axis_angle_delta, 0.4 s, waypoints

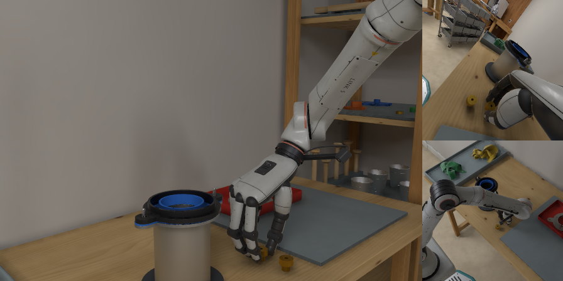R 579 -38 25, 0 4 -100, 17 99 4, 21, tips 21 45 178, 34 87 179, 9 87 178, -14 57 94, -30 55 84. Base. Camera 27 574 404, 74 -64 -18, -65 -76 0

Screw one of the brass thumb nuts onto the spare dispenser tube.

position: 0.0 0.0 0.1; gripper: 0.4; thumb: 0.1 1.3 -0.3; index: -0.1 -0.6 -0.2; middle: 0.0 -0.3 -0.1; ring: 0.0 0.0 -0.4; little: 0.1 0.0 -0.4
base: 0.0 -0.1 0.0
